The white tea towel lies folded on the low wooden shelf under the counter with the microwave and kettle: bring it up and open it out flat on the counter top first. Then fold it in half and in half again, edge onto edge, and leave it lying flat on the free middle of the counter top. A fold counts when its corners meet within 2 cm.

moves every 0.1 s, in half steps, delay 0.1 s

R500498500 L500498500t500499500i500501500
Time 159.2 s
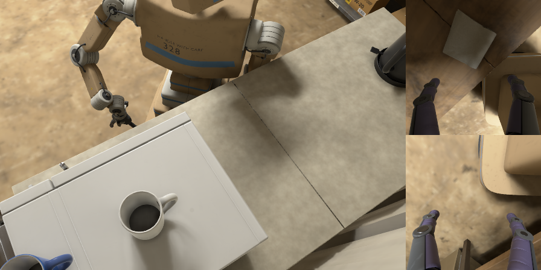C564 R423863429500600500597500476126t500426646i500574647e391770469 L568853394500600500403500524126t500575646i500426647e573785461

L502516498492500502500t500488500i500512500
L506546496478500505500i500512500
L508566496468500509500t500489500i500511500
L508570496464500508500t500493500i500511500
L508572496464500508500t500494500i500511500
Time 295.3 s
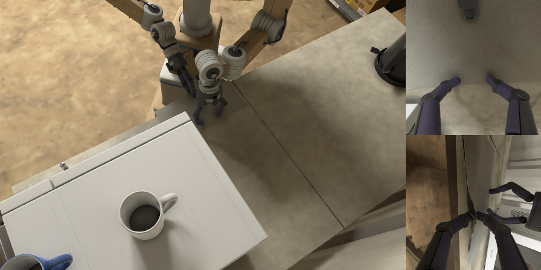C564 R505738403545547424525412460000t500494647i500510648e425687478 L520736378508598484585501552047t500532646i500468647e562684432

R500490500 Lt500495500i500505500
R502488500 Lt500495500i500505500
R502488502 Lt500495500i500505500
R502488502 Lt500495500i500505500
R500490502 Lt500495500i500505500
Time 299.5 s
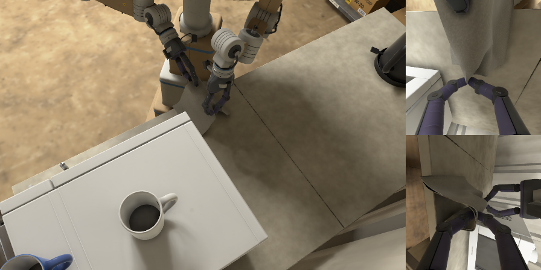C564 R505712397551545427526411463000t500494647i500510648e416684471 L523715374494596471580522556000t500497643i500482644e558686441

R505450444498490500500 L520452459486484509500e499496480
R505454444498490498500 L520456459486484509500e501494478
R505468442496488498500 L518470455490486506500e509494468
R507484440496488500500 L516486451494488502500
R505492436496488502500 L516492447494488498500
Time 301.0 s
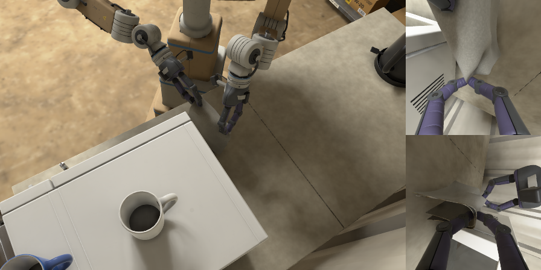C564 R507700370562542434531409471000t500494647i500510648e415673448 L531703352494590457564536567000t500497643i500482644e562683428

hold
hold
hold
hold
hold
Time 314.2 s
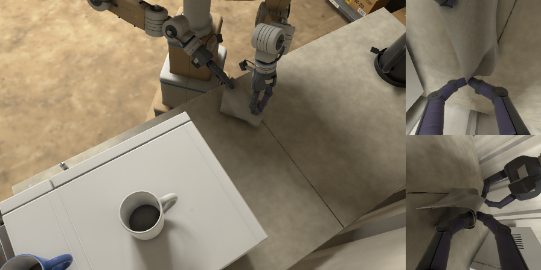C564 R532707391571541443501418443000t500494647i500510648e432683460 L556710372511594469568516571000t500497643i500482644e566688446

R462518464523518481500 L462518462508500494500i500530486
R460530464525518479500 L460526460508500492500
R460536464525520477500 L458530460506500492500
R462536464525520479500 L460532460506500494500
R469532473523518481500 L469530469506500494500t500482488
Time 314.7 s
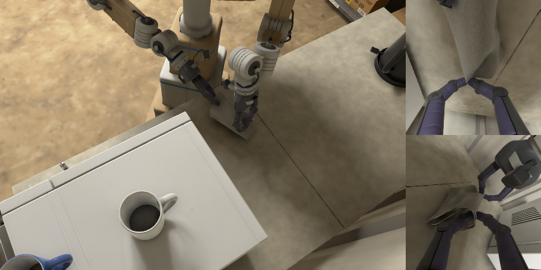C564 R522714380569540440475435428000t500494647i500510648e431684461 L546717361518595476569506572000t500497643i500482645e566684429

R477530479521516481500 L475526477506502496500
R481530483519516483500 L479524483506502496500
R483530485519516483500 L481524483506500496500
R483530485519514483500e508496492 L481526483504500496500
R483528487517514485500 L483522483504500496500
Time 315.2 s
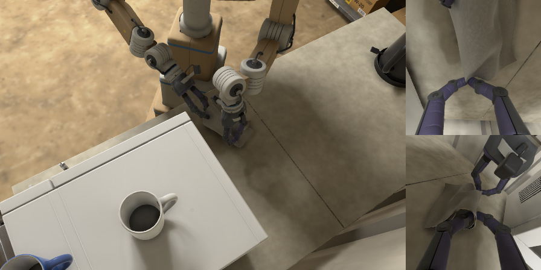C564 R516723374567540437455455423000t500494647i500510648e434684462 L540725354523596482569497572000t500497643i500482645e565679418

R488516493510510490500 L490514490
R496504500504504496500 L496502500
hold
L500496504
Li500530485
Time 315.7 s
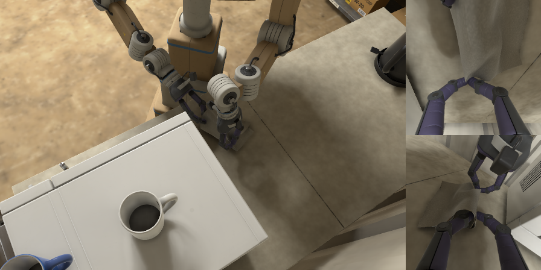C564 R514727372566540437448463423000t500494647i500510648e435684461 L538728353524596483569495572000t500497643i500482645e564676415

hold
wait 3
R488510489508504492500 L492508490
R479524475519510483500 L485520479
R477528467521514479500 L485522473
R477526467521514481500 L487520473
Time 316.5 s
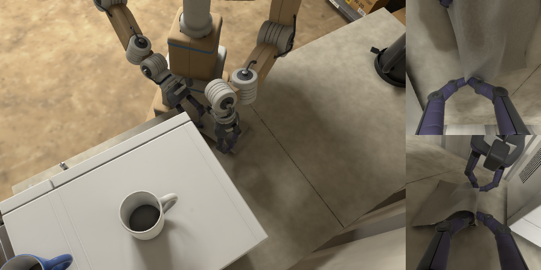C564 R512730368566540437442474423000t500494647i500510648e436683459 L536731349524596483569495572000t500497643i500482645e563674412

R479520471513508489500 L489514477
R481512473 L491508482
R481504477 L491502486
R483502481 L493498488
R488500489502500500500 L496496494
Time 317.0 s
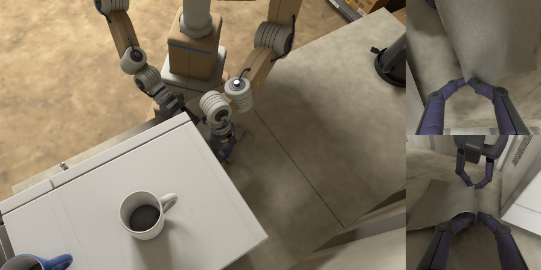C564 R507735360566540437437484424000t500494647i500510648e440678450 L533734343524596483569495572000t500497643i500482645e560668405

hold
hold
hold
hold
R496494504490494510500 L500496502
R496490506479488519500 L498496504
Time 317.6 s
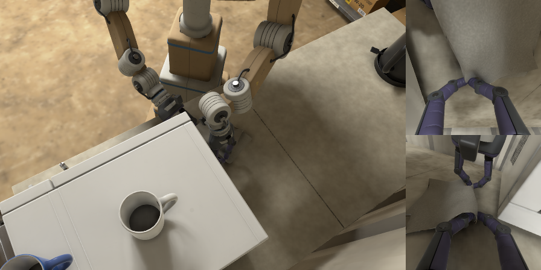C564 R506735359566541437437485424000t500494647i500510648e440677448 L533734343524596483569495572000t500497643i500482645e560667404

R494490506475486523500
R494490508475486523500 L500496506
R496490506475486523500 L500494506
R496490508475484523500 L500494506
R496490506475484523500 L500496506
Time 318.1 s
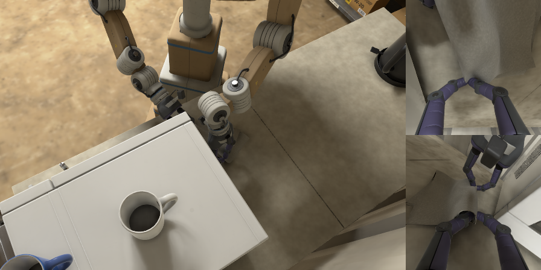C564 R505733360566540437452458423000t500494647i500510648e437678449 L532734343524596483569496572000t500497643i500482645e559667405

R496490506475486525500 L500496506
R494492508475486525500 L500496506
R496492508477486521500 L500496506
R498494506485490513500
hold
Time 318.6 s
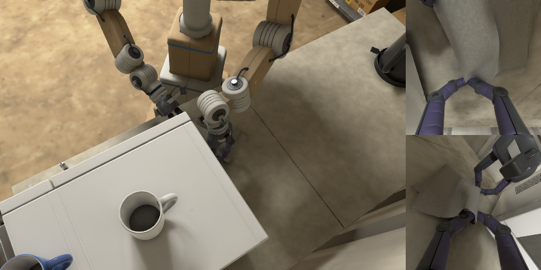C564 R504732360566540437472435430000t500494647i500510648e433677449 L531734344524596483569496572000t500497643i500482645e559668405

hold
R504476510496496504500 L506476510498500502500
R513454521492494508500e470500507 L511454519496500504500
R524434535488490509500e463502512 L521436527492500508500
R532424544485488511500 L528428535490500510500
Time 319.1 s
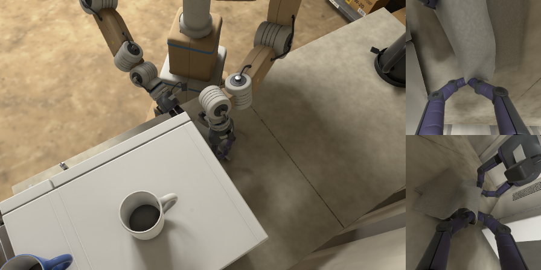C564 R505729361566540437478431431000t500494647i500510648e429678450 L532731344523596482569497572000t500497643i500482645e561671408

R542420552483486513500 L540422546490500510500
R549422560483484513500 L550424554490498510500
R557428567483484513500 L557430565490498510500
R561438571483486513500 L563440569490498508500e504532576
R567452575483486513500 L567456573490498508500e524530579
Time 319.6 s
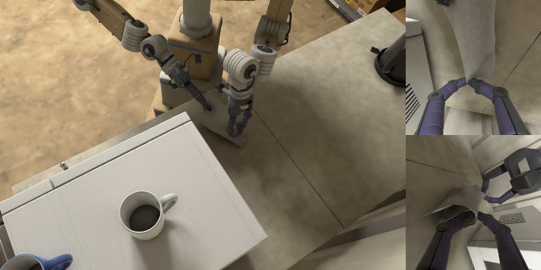C564 R517709376569540440495420441000t500494647i500510648e424679454 L542711357512595472569512571000t500497643i500482645e563682426

R567468575485486511500 L567470575490500508500e526526583
R561484567487486511500 L563484569492500506500
R553492559488488509500 L557494563492498506500
R540498546490492508500e522504503 L544500548494498504500
R526500533494494506500 L532500536496500502500
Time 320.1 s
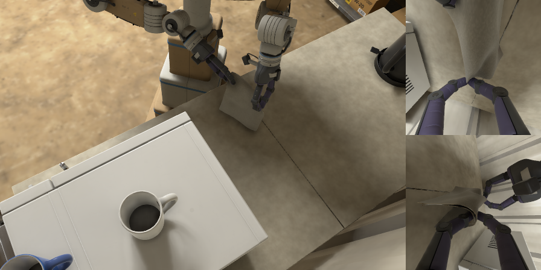C564 R534702394572541443512413452000t500494647i500510648e431681457 L559704374505593463567524570000t500497643i500482645e567688449

R513498519496496502500 L517500521
R504498508
hold
hold
hold
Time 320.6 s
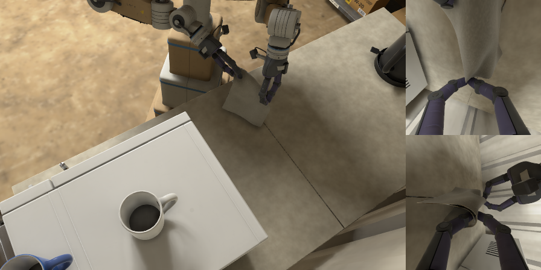C564 R539702398572540444515412456000t500494647i500510648e434682457 L563705378504592462567526569000t500497643i500482645e567688456

hold
hold
hold
hold
hold
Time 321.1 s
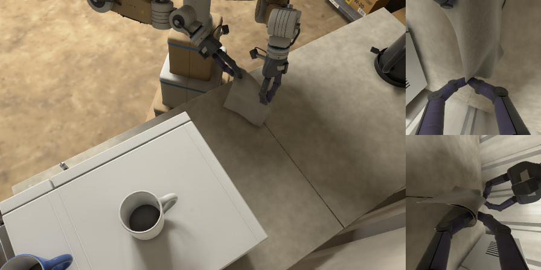C564 R538702398572540444515412455000t500494647i500510648e433682457 L563705379504592462567526570000t500497643i500482645e567688456

hold
hold
hold
hold
hold
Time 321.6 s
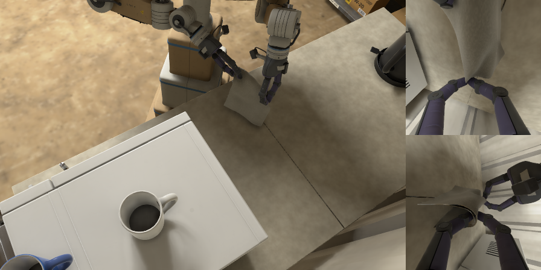C564 R538702398572540444515412455000t500494647i500510648e433682457 L563705379504592462567526570000t500497643i500482645e567688456

hold
hold
hold
hold
hold
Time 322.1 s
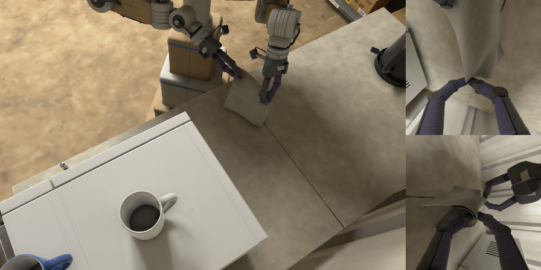C564 R538702398572540444515412455000t500494647i500510648e433682457 L563705379504592462567526570000t500497643i500482645e567688456

hold
hold
hold
hold
hold
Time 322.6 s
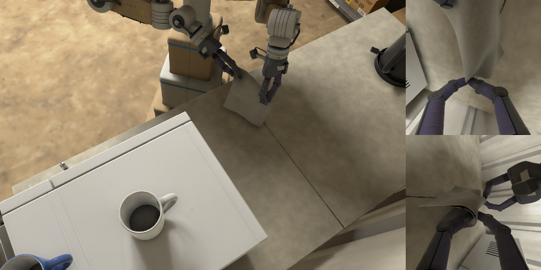C564 R538702398572540444515412455000t500494647i500510648e433682457 L563705379504592462567526570000t500497643i500482645e567688456

hold
hold
hold
hold
hold
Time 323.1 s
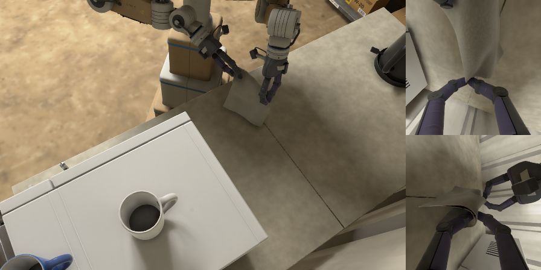C564 R538702398572540444515412455000t500494647i500510648e433682457 L563705379504592462567526570000t500497643i500482645e567688456

hold
R492506498502502498500 L494506496502500498500
R486514491506506496500 L488514489504500496500
R484518489506506494500 L485516487506500494500
R485518487508506492500 L483516485506500494500
